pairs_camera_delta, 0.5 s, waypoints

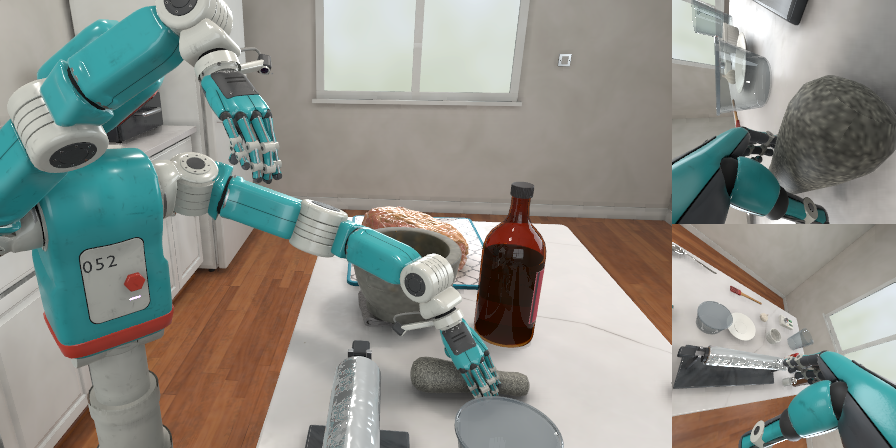R -84 -60 512, 0 93 36, 63 28 -72, 63, tips 10 -8 81, 14 69 82, 3 70 83, -8 70 80, -19 69 68. L 196 228 745, 38 77 50, -24 -44 86, 63, tips 10 6 82, 14 -67 83, 3 -68 82, -8 -69 80, -18 -65 70. Camera 500, 0 -93 -36

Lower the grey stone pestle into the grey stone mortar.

R: position x=-1 y=+1 z=+0 rotation rx=+0.0 ry=+0.0 rz=-0.1 | L: position x=+0 y=+0 z=+0 rotation rx=+0.0 ry=+0.3 rz=+0.5 grip=-19 thumb thumb_x=+0 thumb_y=-10 thumb_z=+1 index index_x=+0 index_y=+4 index_z=+0 middle middle_x=+0 middle_y=+11 middle_z=+1 ring ring_x=+0 ring_y=+10 ring_z=+0 little little_x=+1 little_y=+10 little_z=+3
